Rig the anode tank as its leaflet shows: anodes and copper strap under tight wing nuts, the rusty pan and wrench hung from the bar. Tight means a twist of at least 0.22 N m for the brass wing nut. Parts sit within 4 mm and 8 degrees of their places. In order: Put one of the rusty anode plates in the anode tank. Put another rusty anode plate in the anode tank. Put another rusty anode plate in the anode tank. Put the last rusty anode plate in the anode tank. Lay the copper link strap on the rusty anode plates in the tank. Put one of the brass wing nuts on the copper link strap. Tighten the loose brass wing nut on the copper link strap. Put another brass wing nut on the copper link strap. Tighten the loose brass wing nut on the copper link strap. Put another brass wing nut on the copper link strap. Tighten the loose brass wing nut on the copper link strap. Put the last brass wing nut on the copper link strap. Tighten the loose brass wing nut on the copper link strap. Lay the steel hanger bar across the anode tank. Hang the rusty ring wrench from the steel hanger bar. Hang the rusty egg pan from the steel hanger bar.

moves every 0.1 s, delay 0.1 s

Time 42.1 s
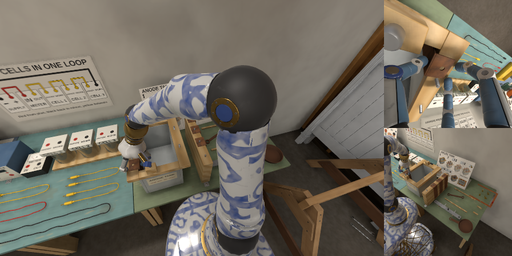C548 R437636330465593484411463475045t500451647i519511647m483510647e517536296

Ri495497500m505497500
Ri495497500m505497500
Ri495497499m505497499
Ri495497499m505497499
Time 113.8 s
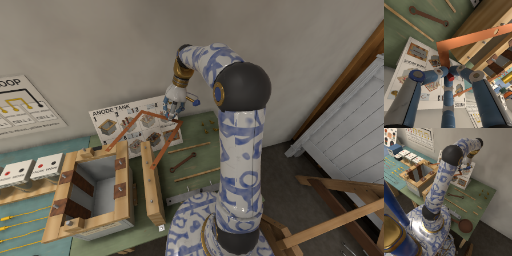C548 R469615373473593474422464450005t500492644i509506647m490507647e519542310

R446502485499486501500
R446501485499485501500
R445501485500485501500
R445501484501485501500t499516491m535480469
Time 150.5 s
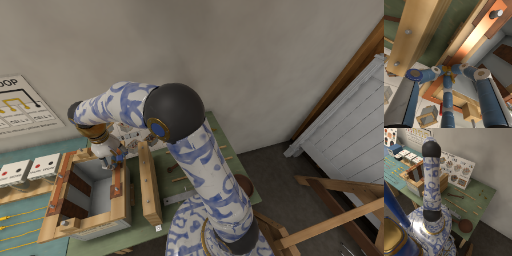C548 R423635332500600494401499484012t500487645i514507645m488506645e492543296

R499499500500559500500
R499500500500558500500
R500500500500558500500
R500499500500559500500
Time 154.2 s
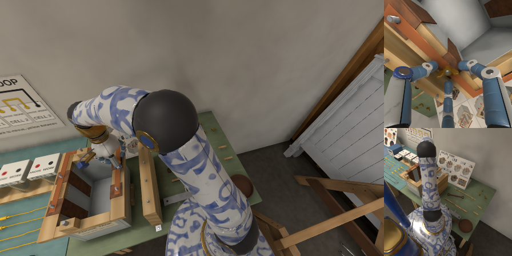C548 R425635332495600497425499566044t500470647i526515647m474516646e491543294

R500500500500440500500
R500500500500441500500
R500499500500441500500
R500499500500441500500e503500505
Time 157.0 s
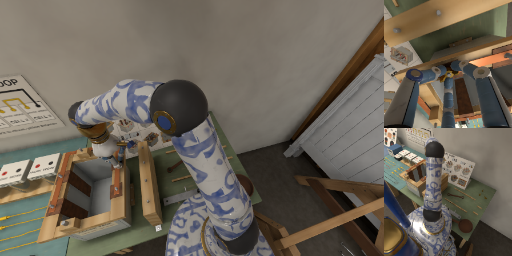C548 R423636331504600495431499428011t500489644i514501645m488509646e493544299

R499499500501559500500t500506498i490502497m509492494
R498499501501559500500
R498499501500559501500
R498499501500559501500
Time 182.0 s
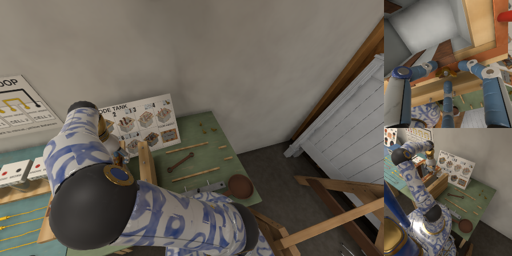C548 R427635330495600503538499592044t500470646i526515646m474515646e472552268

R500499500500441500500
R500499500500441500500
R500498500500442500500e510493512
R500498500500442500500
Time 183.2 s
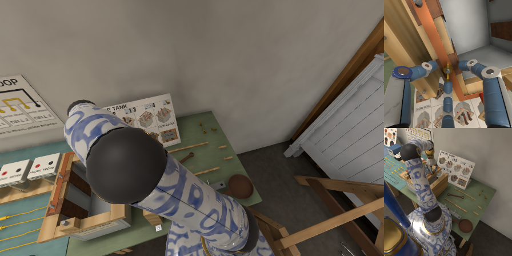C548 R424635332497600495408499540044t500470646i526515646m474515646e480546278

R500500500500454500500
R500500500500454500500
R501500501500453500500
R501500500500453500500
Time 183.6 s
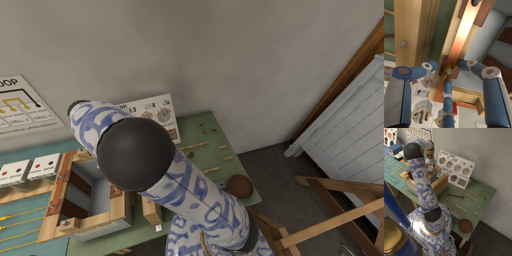C548 R423635332501600494404499473045t500470646i526515646m474515646e482545281

R500499499500457500500
R500499500500473500500
R500500500501490500500e499500498
R500500500
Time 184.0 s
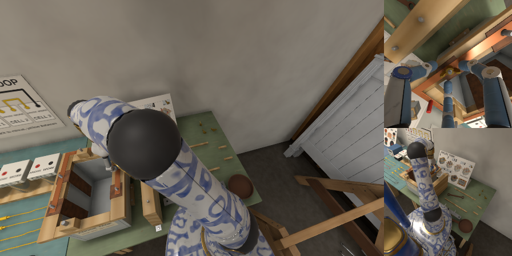C548 R423635331503600495423499436045t500470646i526515646m474515646e484545283

hold
R500499500t500502500i498499500m502499500
R500500495t500507500i493496500m507496500
R499500490t500511500i490494500m510494500
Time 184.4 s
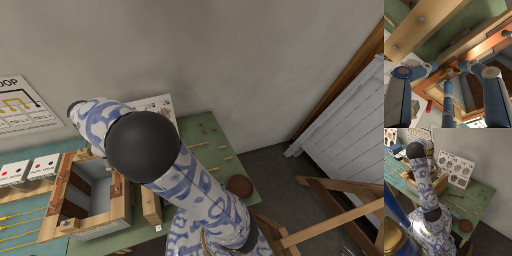C548 R423635330503600495423499436040t500472646i524514646m476514647e484544282

R498499488500503500500t500511500i490494500m509495500
R497500489499507500500t500506498i492495497m508495497
R495500492499517500500t500499500i499499500m501499500
R493501496500525500500t500505498i495497498m505497498
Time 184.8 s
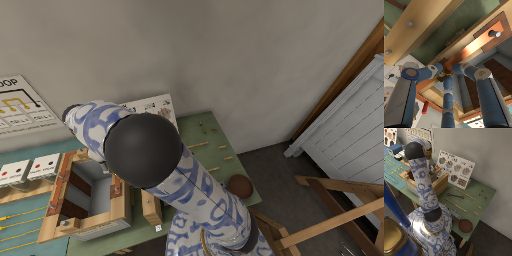C548 R421635326502600494416499446020t500480646i515508645m485508645e484544280

R495501499500519500500t500514494i485491492m516491492
Rt500524488i474485482m526485482
Rt500523487i476486481m524486481
Rt500517491i484492489m515493489
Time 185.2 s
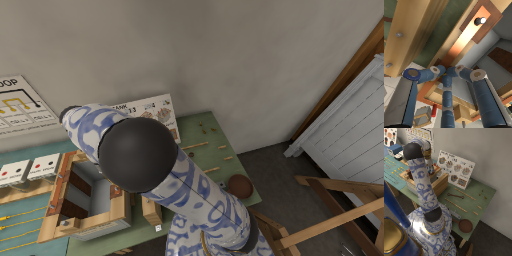C548 R421635326502600494408499462000t500487644i506501640m495500640e482545279

R497499501500503501500t500511495i491497496m508498496
R494498503500521501500t500505499i498501501m501502501
R491499506500540500500t500504499m500502501e488508494
R490500508500549500500t500504498i499502500m499503501e484510493
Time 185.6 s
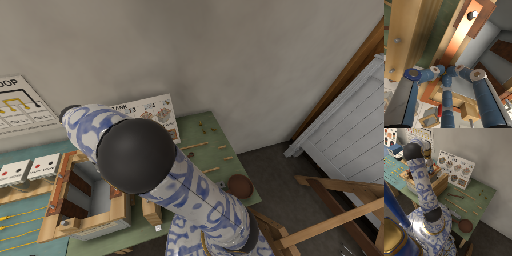C548 R420635328500600494400499491004t500483646i507502642m494502642e480546278

R490500509501548500500t500500501i508507504m492507504e486509494
R493501507501531501500t500503499i508506504m492506504e491506497
Rt500507499
Rt500511497
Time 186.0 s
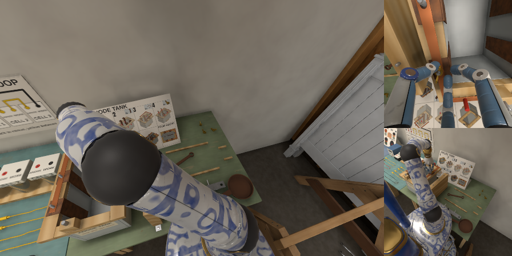C548 R419634330497600495407499536022t500474649i513508646m486508646e476548276

R497502501500500501500t500513496
R497502502500503501500t500515495
R496502505500521501500t500516494
R495502509500540501500t500517494
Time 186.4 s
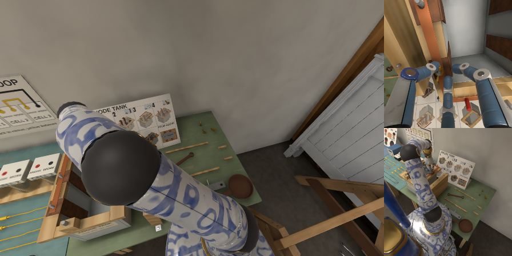C548 R420634331497600495412500547023t500475649i514508646m485508646e476549276

R495502511500550501500t500519493
R495502512501549501500t500520492e487510494
R495501510501531501500t500522491
R494502506501512501500t500525490
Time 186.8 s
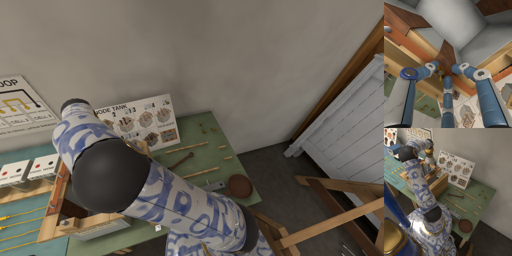C548 R421634333495600497453500588024t500473650i514508646m485508646e472551275

Rt500527489
Rt500528488
R493502506502503501500t500530487
R493502508502513501500t500531486
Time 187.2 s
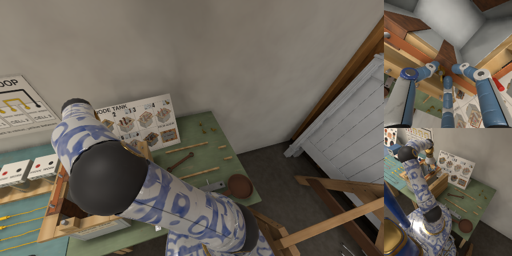C548 R422634333496600497458500591023t500474649i514508646m485508646e471552275

R494502510501521502500t500532485
R494502510501517502500t500533484
Rt500534483
Rt500535482
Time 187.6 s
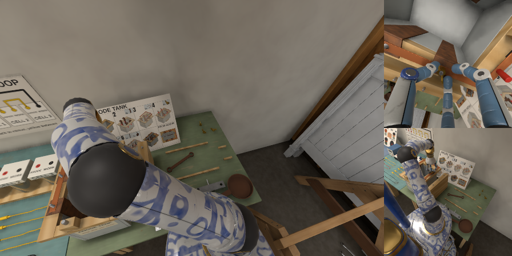C548 R422634334495600498476501597023t500475649i514508646m485508646e471552275

Rt500535481
Rt500532481i503502500m497502500
Rt500526482i508505500m492505500
Rt500522484i509505501m491505501
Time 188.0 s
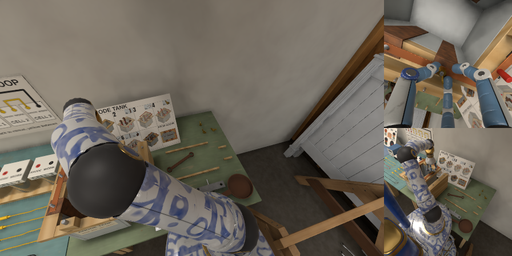C548 R422635333495600498476501597026t500476648i517510646m483510646e471552275

Rt500521485i507504500
Rt500522487i504502500m496502500
hold
hold
hold
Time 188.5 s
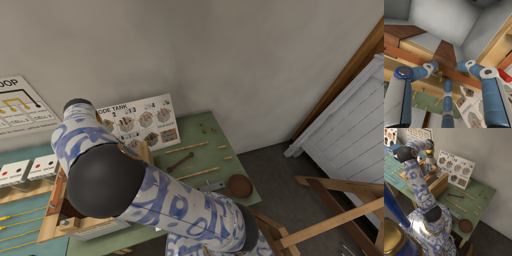C548 R422635334495600499476500597040t500472646i524514646m476514646e471552274

R493486507t500524489
R495474508
R505464510501500501500
R522464510500499500500t500511495
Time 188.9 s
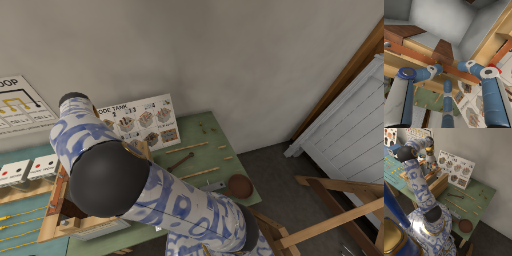C548 R423626335494600500476499597026t500493637i524514646m476514646e475550274

R544470510500497500500t500485508e532478498
R560478512500495500500t500479510e540475499
R567485517500494500500t500482507e544476503
R569488521500494499500t500491503
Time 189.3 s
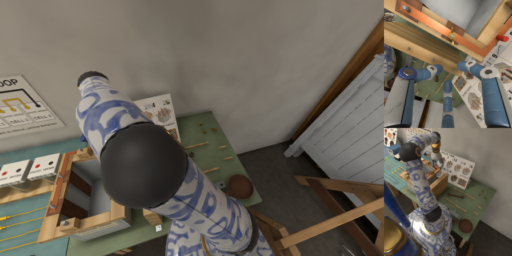C548 R445616341493600500470498595038t500476645i524514646m476514646e491540274

R568494524500494499500
R566500527500494499500
R563506532500494499500
R559511536500494498500
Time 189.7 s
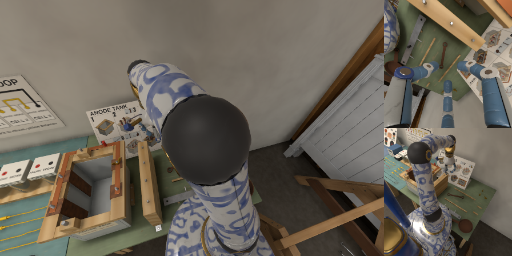C548 R473616353493600499462498593040t500472646i524514646m476514646e505535279

R555518540500495498500e485508521
R552524542500495499500e478512529
R549530543500495499500e479516537
R546533543501495499500e484519544
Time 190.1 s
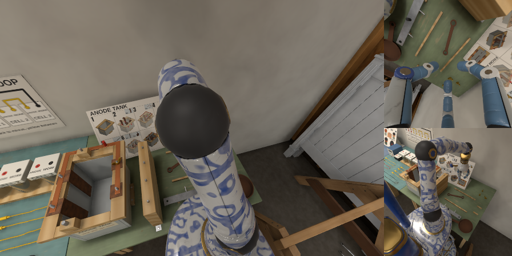C548 R495625370494600497455500590040t500472646i524514646m476514646e498540292

R543536544501495500500e488523549
R542539546501495500500
R539541548501496500500
R537541547502496500500
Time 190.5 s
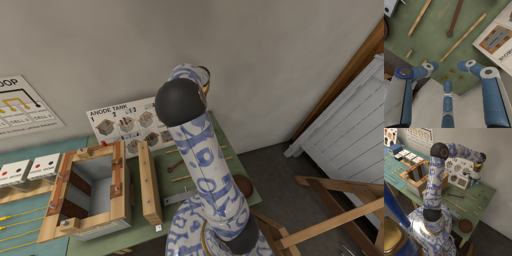C548 R512641389494600496450500586040t500472646i524514646m476514646e494551314

R535542546502496500500
R535543545502496500500
R534544546501496500500
R533545545501496500500e523550544
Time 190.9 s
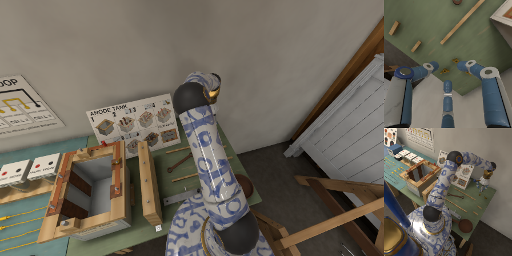C548 R526659409494600496445500583040t500472646i524514646m476514646e501568336

R528544541502496500500e523549537
R521542534502497500500e522545528
R513535520e515533518
R506529508
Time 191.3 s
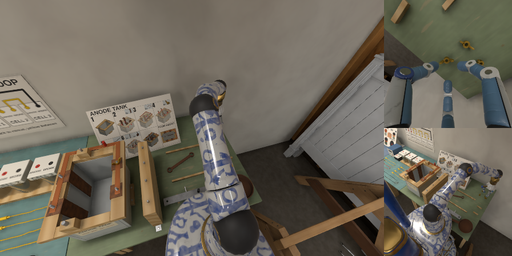C548 R535674422495600496442500581040t500472646i524514646m476514646e509584347

R501516502
hold
hold
R500500500
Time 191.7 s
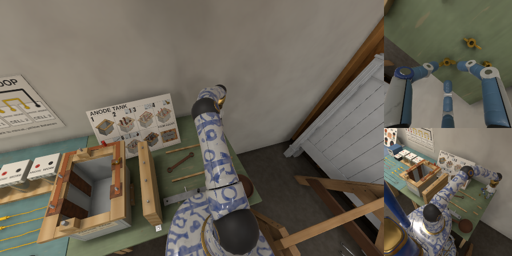C548 R535680423495600497442499581040t500472646i524514646m476514646e511590349

hold
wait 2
R500499499
hold
hold
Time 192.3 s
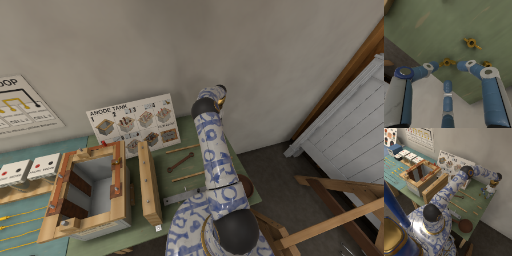C548 R535680423495600497442499581040t500472646i524514646m476514646e510589349

R500500500
hold
R500502499500497500500
R501506498500491500500
R501511497500487500500
R501513497500486500500
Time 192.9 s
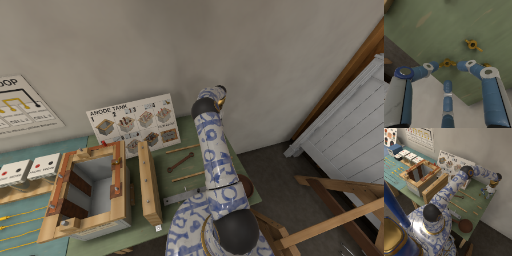C548 R535682422495600497435499576040t500472646i524514646m476514646e511590349

R500514498500489500500
R500513498500494500500
R500510499
hold
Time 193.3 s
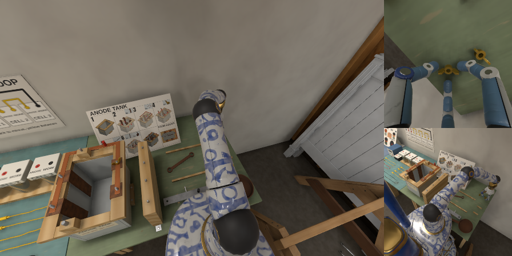C548 R535687422495600496426499567040t500472646i524514646m476514646e512591350

R500501500
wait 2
R499501501
Rm500501501
R499501501i500501501
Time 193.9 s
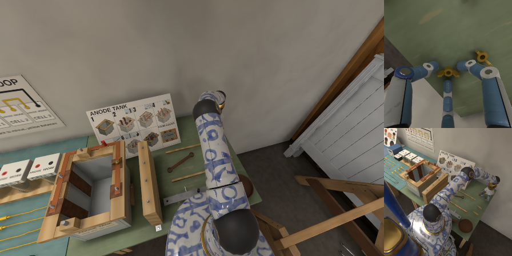C548 R535688422495600496426499567039t500472646i524513646m476513646e512592350

Rm500501501
hold
R499501500
Rt500502500i498500500m503500500
Rt500504500i495498500m505498500
Rt500504500
Rt500504500i496498500m504498500
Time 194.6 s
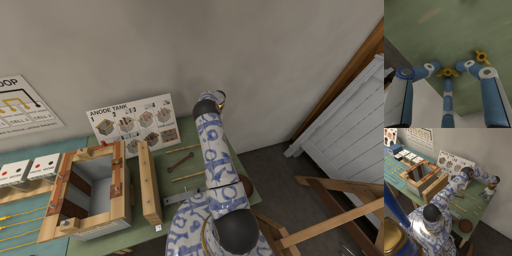C548 R535688422495600496426499567033t500475646i521512647m479512647e511592350

R500501500t500504500i496498500m504498500
Rt500504500i496498500m504498500
Rt500504500i496498500m504498500
Rt500504500i496498500m504497500
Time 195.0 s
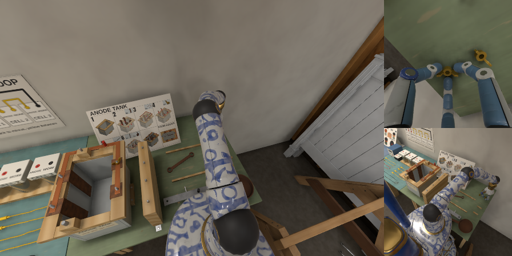C548 R535688422495600496426499567024t500480646i517510647m483510647e512592350

Rt500504500i496498500m504497500
Rt500504500i496498500m504497500
Rt500504500i496498500m504498500
Rt500499500i495498500m501500500
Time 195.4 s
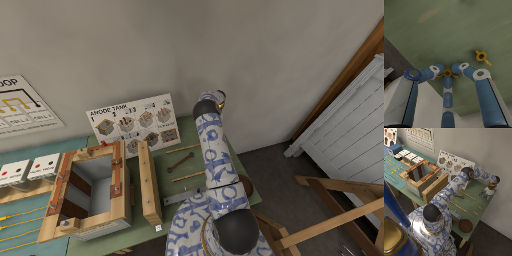C548 R535688422495600496426499567017t500484647i514508647m486508647e512592350

Rt500503499i496498498m504497498
Rt500508496i491495494m511494494
Rt500513494i486492490m517491490
Rt500512494i486492491m517490490
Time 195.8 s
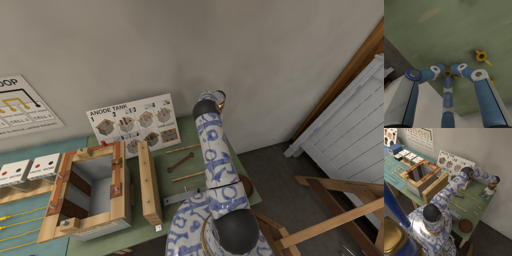C548 R535688422495600496426499567012t500485646i511506645m487508646e511592350

hold
Ri487493493
hold
R500498500
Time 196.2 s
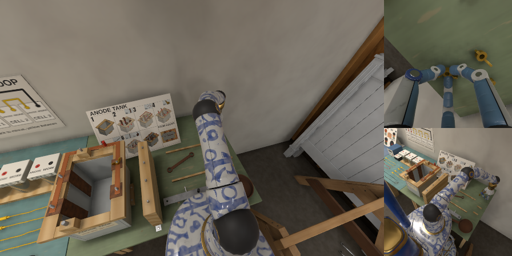C548 R535688422495600496426499567011t500486646i510506645m488508646e511592350

R499489500
R499477500
R499459499500499500500
R499444500e497473489
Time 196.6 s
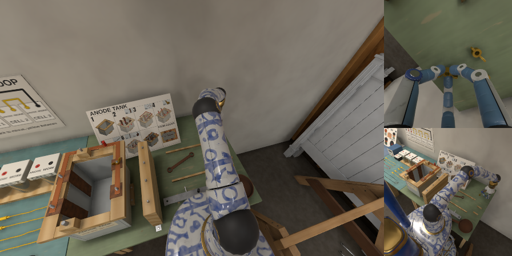C548 R534678422495600496425499567011t500486646i510506645m488508646e511586348

R499434500e498473488
R500431501e502475488
R501430501
R501430499499501500500t500512494i488494493m515489491
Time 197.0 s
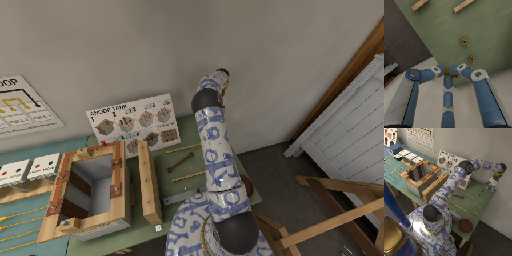C548 R534650422495600497425499566011t500486646i510506645m488508646e512575343

R499434496499503500500
R494441491500506500500
R483457479500515500500
R471473467499524500500e472470469
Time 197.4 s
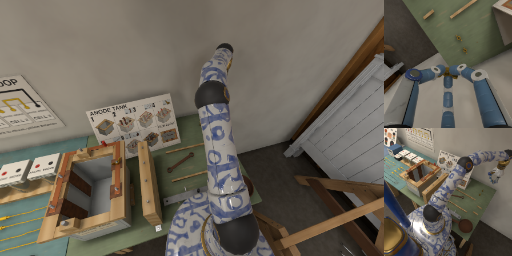C548 R531626417495600498433498574011t500486646i510506645m488507646e511564336

R460487456499532501500e463469459
R455496450499538501500
R453500446499540500500
R452501445499540500500
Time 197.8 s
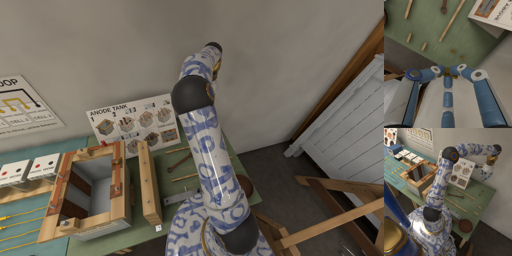C548 R517623400493600500472498596011t500486646i510506645m488507646e500554322

R453501445499540500500e477481447
R454500445498540500500e480485448
R454500446498540500500e484489449
R453499447499540500500i489494494m515488490e486492450
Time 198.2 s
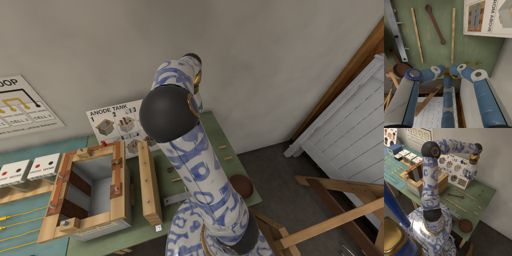C548 R498623375494600504529498596011t500486646i510506645m488507646e490545298

R453498447499540500500e486497450
R453498447499540500500e484502450
R453500447499540500500e481508449
R453501447499540500500e478514449
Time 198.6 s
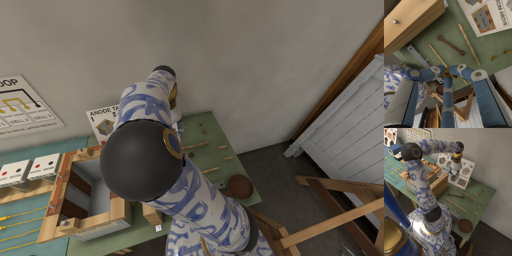C548 R475622349497600507581498558011t500486646i510506645m487507646e483544270

R454501447499536501500e479519450
R456500450499529501500
R464500460499511500500
R474500472499494500500
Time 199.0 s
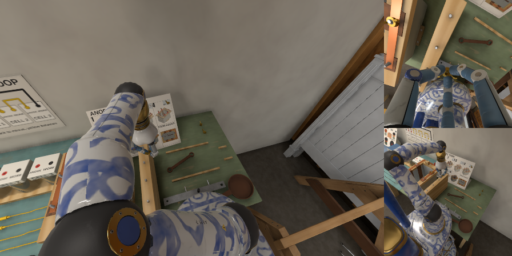C548 R457623328500600507597499524011t500486646i510506645m487507646e477551252

R486500486499491500500
hold
hold
hold
